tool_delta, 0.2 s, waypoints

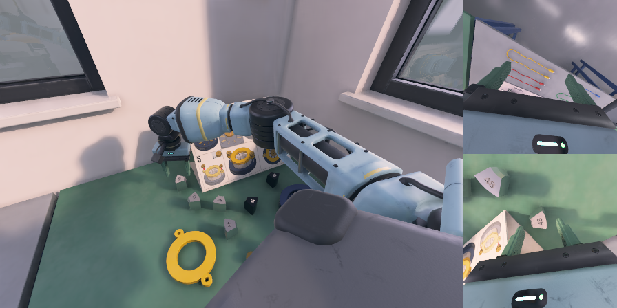R -195 458 477, 0 100 0, -100 0 -6, 64. L -629 232 -278, 0 100 0, -71 0 -71, 110. Base. Head -45 38. Camera 539, 0 62 79, 100 0 0

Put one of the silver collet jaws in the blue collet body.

R500499521
